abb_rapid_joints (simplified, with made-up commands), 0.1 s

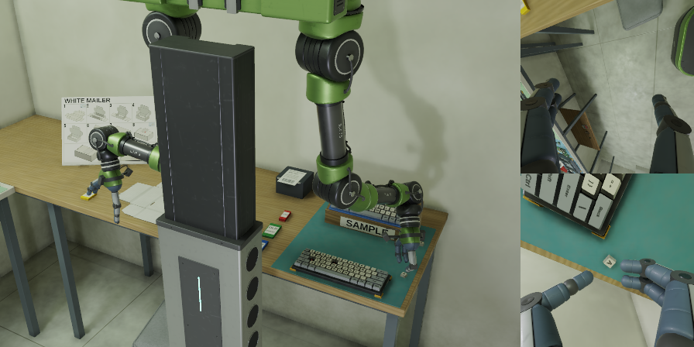R joints 24 3 70 -32 -97 -53, 362 -407 841, 0 1 -100, 84 53 0, 34, tips 0 -26 129, 12 25 131, -12 25 131. L joints 91 -14 112 -13 -115 -18, 47 524 977, -4 36 -93, -27 -90 -33, 126, tips 0 75 145, 12 -74 147, -12 -74 147. Torso joints 833. Base. Camera -1126 -686 1933, 78 42 -47, 47 -88 0
T_ROB_R: MoveAbsJ [23.6,2.9,69.7,-32.2,-96.7,-52.9], v10, fine, tool0;
T_ROB_R: g_MoveTo 34.0;
T_ROB_R: Set_thumb [0.0,-26.3,129.4];
T_ROB_R: Set_index [11.5,24.5,131.1];
T_ROB_R: Set_middle [-11.5,25.0,130.8];
T_ROB_L: MoveAbsJ [91.4,-14.5,111.7,-13.4,-114.6,-18.0], v10, fine, tool0;
T_ROB_L: g_MoveTo 126.1;
T_ROB_L: Set_thumb [0.0,75.2,145.4];
T_ROB_L: Set_index [11.5,-74.1,146.5];
T_ROB_L: Set_middle [-11.5,-74.1,146.5];
Set_torso [833.5];
Set_base [0.0,0.0,0.0];

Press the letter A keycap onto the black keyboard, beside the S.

T_ROB_R: MoveAbsJ [23.5,3.6,67.5,-32.3,-95.3,-52.5], v100, fine, tool0;
T_ROB_R: g_MoveTo 32.6;
T_ROB_R: Set_thumb [0.0,-25.3,128.4];
T_ROB_R: Set_index [11.5,22.5,130.1];
T_ROB_R: Set_middle [-11.5,24.0,129.7];
Set_base [0.1,0.0,0.0];
